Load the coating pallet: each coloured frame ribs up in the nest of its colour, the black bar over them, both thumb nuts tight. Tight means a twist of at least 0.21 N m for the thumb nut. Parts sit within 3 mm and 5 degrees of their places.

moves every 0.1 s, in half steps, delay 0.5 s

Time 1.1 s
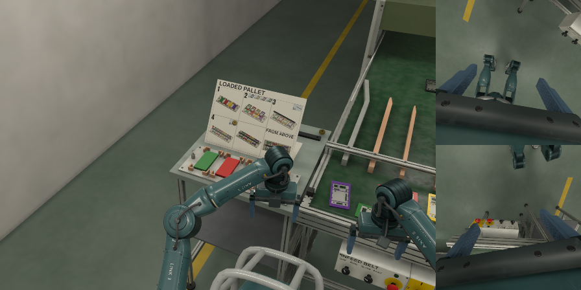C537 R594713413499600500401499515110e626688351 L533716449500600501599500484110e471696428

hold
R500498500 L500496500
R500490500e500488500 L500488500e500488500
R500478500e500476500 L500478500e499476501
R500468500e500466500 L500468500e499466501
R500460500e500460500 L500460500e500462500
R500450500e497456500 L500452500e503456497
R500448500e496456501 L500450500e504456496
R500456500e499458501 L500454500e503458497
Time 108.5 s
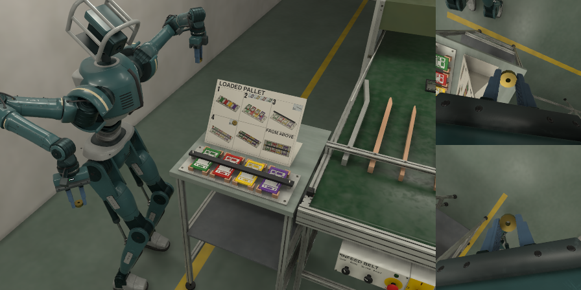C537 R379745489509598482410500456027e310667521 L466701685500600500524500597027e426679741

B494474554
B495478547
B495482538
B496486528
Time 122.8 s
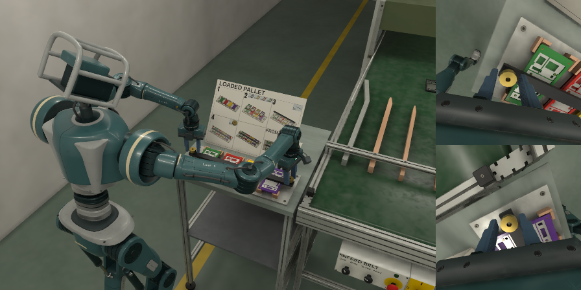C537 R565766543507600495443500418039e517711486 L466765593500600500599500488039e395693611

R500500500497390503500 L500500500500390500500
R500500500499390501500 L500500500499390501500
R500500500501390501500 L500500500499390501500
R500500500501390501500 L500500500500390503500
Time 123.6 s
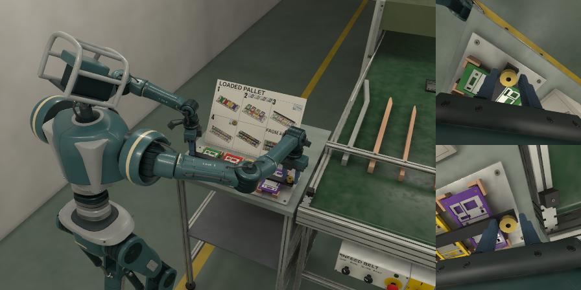C537 R565766543500600500588500453039e517710486 L466765593500600499500501600039e396689610

R500500500500390503500 L500500500501390501500
R500500500499390501500 L500500500499390501500
R500500500499390501500 L500500500499390501500
R500500500500388503500 L500500500500390500500
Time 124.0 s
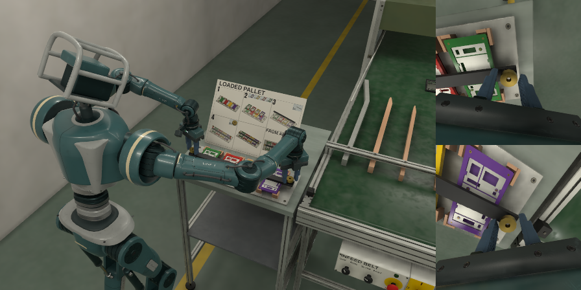C537 R565766544500600500589500545039e517709486 L466765593500600500419500558039e397687609

R500500500500392503461 L500500500501392501461
R501500501501428501500 L500500500499426501500
R500500500500472500500 L500500500500472500500
L500500500500496500500
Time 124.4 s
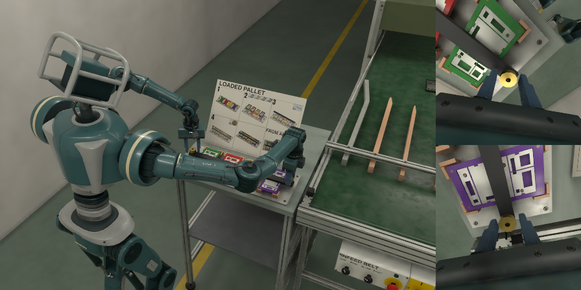C537 R565766543500600500526500597039e517709486 L466765593500600499402500478039e398683607

R500500500500502500500 L500500500500504500500
R500500500500538500500 L500500500500538500500
R500500500499584499500 L500500500500584500500
R499500501499608499500 L500500500500608500500
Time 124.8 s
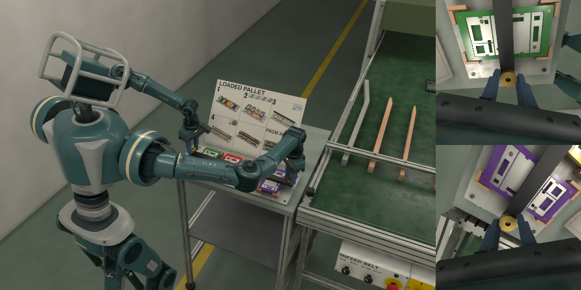C537 R566765543499600501463499593027e517708486 L466765593500600500435500424027e398681606

R499500501499612499500 L500500500499614499500
R499500501499612499500 L500500500500614497500
R500500503499612499500 L500500500500614497500
R500500503497610497500 L500500500500614497500
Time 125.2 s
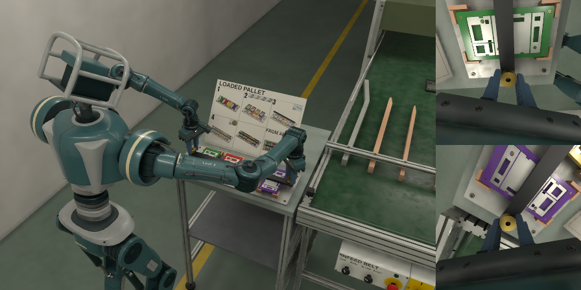C537 R566766543499600500483499598027e517709486 L466765593500600500421500439027e398682607

R500500506499612496500 L501500499500612497500
R500500506500612497500 L501500499499612499500
R501502507500612497500 L501500499499614499500e496508504
R503502506501612496500 L501500499497614497500
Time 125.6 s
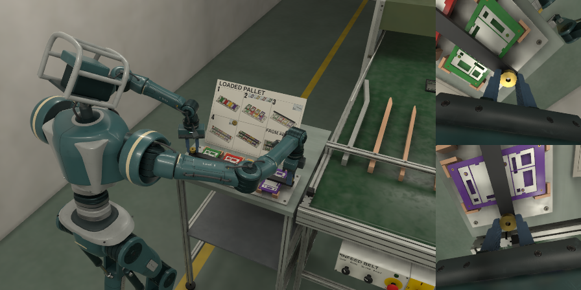C537 R566766543499600501563500578027e517709486 L465765593499600500402499520027e397686608

R503502506501612496500 L501500499497614497500
R504502507501612496500 L501500499497614497500
R506502506500612494500e501496501 L503500497499614499500
R506502506499612496500 L503500497499614499500
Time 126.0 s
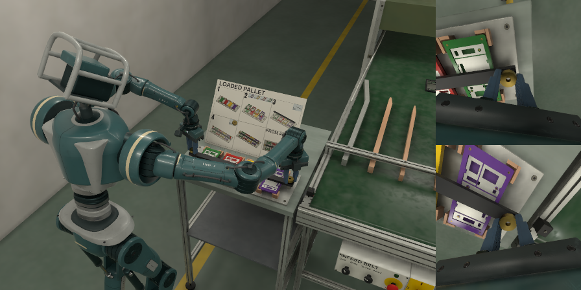C537 R565766543499600500599501514027e517710486 L465765593499600500442499582027e397688609

R507500504499612496500 L503500497499614499500
R507500504499612496500 L501500496499614499500
R507500504497612494500 L501500496499614499500
R507500501497612494500 L501500496499614499500
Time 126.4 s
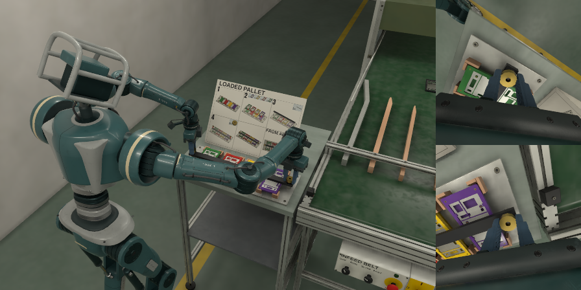C537 R565766543498600500576502435027e517710486 L465765594499600501525500597027e396690610

R507500501499612496500 L501500496497614500500
R507500501499612496500e500502503 L501500496497614500500e499500501
R506500500499612496500 L500500497499614499500
R506500500499612496500 L500500497499612499500
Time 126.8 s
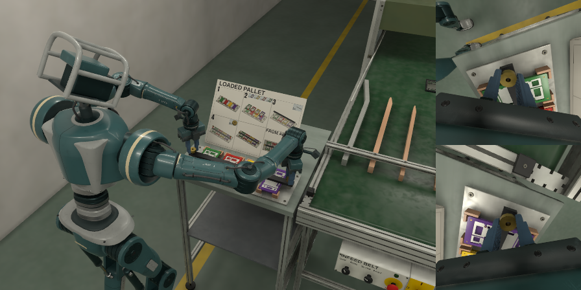C537 R565766543498600501501501400027e517710486 L465765594500600501590500543027e396693611

R504500499499612496500 L499500496499612499500
R504500499499612496500 L499500496499614499500
R504500499497610497500 L500500497497612500500
R501500499499574499500 L500500497497574500500
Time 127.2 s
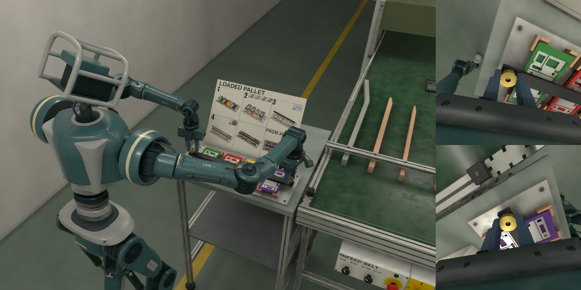C537 R565766544499600501418499442027e517711486 L466765594500600501586501450027e395694611

R501500499500528497500 L499500499499528499500
hold
hold
R501500499499500499514 L499500499497500500514
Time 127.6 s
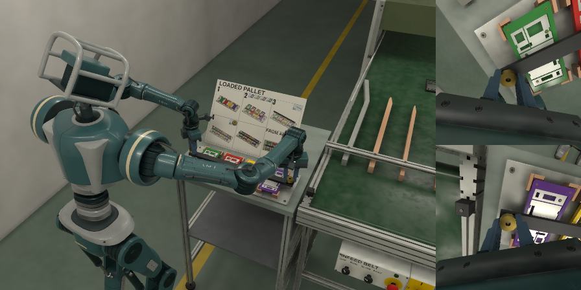C537 R565766544499600500403499523027e517712487 L466765594500600501518501402027e395695611

R501500499499500499512 L499500499497500500512
hold
L500500500
R500500500500498500500 L500500500500496500500
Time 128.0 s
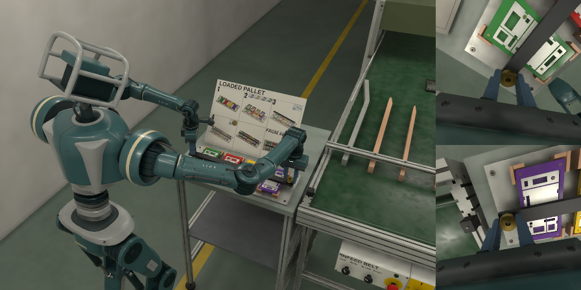C537 R565766544499600501410499545027e517712487 L466765594500600501495501400027e395695611

R500500500500462500500 L500500500500462500500
R500500500500418500500 L500500500501418501500
R500500500501396501500 L500500500500394503500
R500500500500390503500 L500500500499390501500
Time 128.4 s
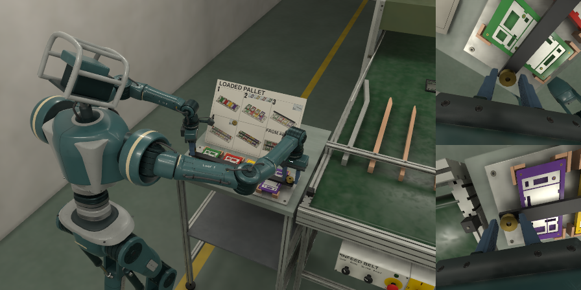C537 R566766543499600500411499545039e517712487 L466765593500600500495500400039e395696611

R500500500500388503500 L500500500500390500500
R499500501501388501500 L500500500501390501500e499486499
R500500500500390500500 L500500500500390500500
R501500499500390500500 L500500500500388500500
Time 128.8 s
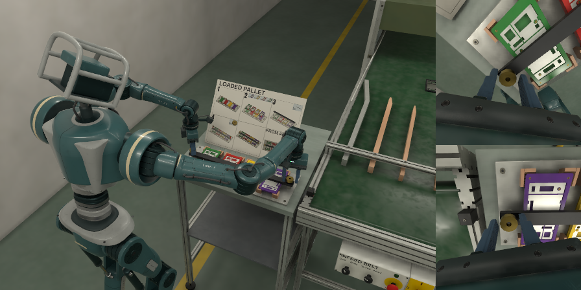C537 R565766543500600500400500505039e517712486 L466765593500600500535500406039e395695611

R500500500500390503500 L500500500499388501500
R500500500500390503500 L500500500499390501500
R500500500501390501500 L500500500499390501500
R500500500501390501500 L500500500501390501500
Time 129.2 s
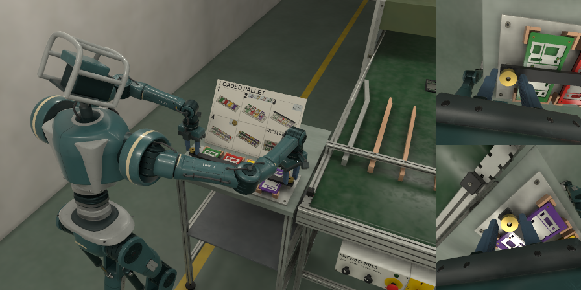C537 R565766544500600500430500429039e517711486 L466765593500600500593500464039e395693611

R500500500500388500500 L501500501501390501500
R500500500500388500500 L500500500500388500500e503488497
R501500499500390503500 L500500500499388501500
R500500500500390503500 L500500500499390501500
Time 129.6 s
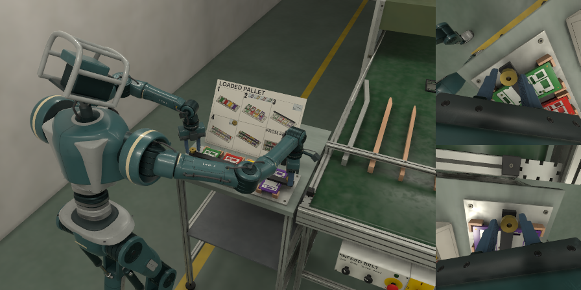C537 R565766543499600500507500400039e517710486 L466766593500600500589500546039e395692611

R500500503501390501500 L500498500500390500500
R500500500501390501500 L499500499501390501500
R501498499499390501500 L500500500500390503500e504484493
R500500500499388501500 L501500501499390501500
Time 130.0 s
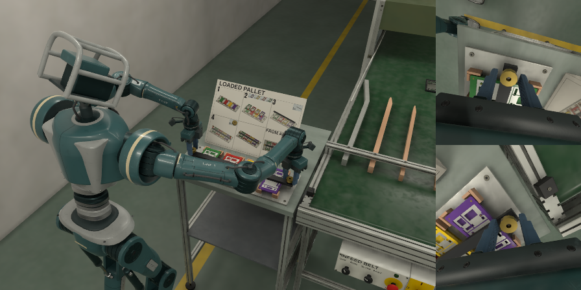C537 R565766543500600500579500439039e517710486 L465766593500600500524500597039e396690610

R500500500501388501500 L501500501500388500500
R500500500501390501500 L500500500501388501500
R500500500499390501500 L500500500500390503500
R500500500499390501500 L500500500499390501500
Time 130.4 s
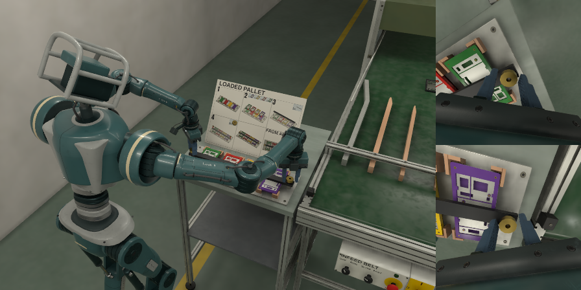C537 R565766543500600500598500519039e517709486 L465766593500600500443500582039e397688609

R500500500500390503500 L499500501500390500500
R500500500500392503461 L499500499500392500461
R500500500501426501500 L499500499500428500500
R500500500500472500500 L500500500500472500500
